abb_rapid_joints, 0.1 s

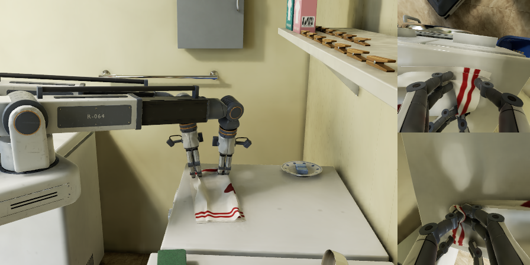R joints 13 85 193 15 -83 113, 670 -251 25, 10 25 -96, -60 -75 -26, 0, tips 0 -9 146, 12 5 147, -12 4 147. L joints -31 85 204 4 -76 -101, 610 -182 19, 10 -14 -99, 66 75 -4, 38, tips 0 28 146, 12 -27 147, -12 -27 146. Torso joints 652. Camera -296 -1256 575, 62 73 -28, 76 -65 -1
T_ROB_R: MoveAbsJ [13.3,85.3,193.3,15.4,-83.1,113.2], vmax, fine, tool0;
T_ROB_R: g_MoveTo 0.0;
T_ROB_R: Set_thumb [0.0,-8.5,145.7];
T_ROB_R: Set_index [11.5,4.9,146.5];
T_ROB_R: Set_middle [-11.5,4.3,147.0];
T_ROB_L: MoveAbsJ [-30.8,85.3,204.2,3.9,-76.3,-100.8], vmax, fine, tool0;
T_ROB_L: g_MoveTo 37.6;
T_ROB_L: Set_thumb [0.0,27.9,145.7];
T_ROB_L: Set_index [11.5,-26.6,146.5];
T_ROB_L: Set_middle [-11.5,-26.9,146.4];
Set_torso [652.5];

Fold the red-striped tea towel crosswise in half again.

T_ROB_R: Set_thumb [0.0,0.1,142.1];
T_ROB_R: Set_index [11.5,-1.7,144.5];
T_ROB_R: Set_middle [-11.5,-1.9,144.3];
T_ROB_L: MoveAbsJ [-30.4,84.9,193.9,5.0,-74.1,-101.5], vmax, fine, tool0;
T_ROB_L: g_MoveTo 38.9;
T_ROB_L: Set_thumb [0.0,28.3,146.0];
T_ROB_L: Set_index [11.5,-27.8,146.8];
T_ROB_L: Set_middle [-11.5,-26.7,146.8];
